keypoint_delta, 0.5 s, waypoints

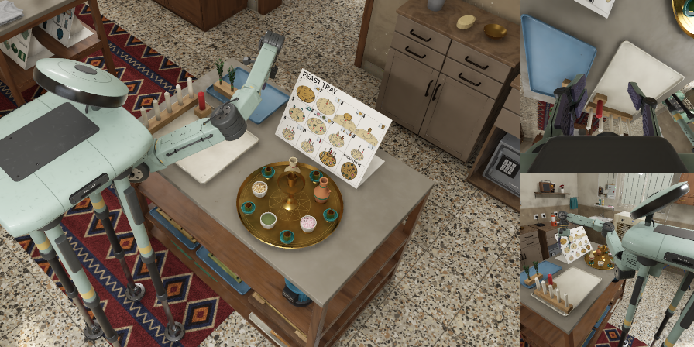R -4 1355 1512, -22 97 5, -27 -1 -96, 69. Base. Camera 2377, 0 78 63, 100 -1 0

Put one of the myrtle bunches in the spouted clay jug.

R397491666550504494503505514 B500500500
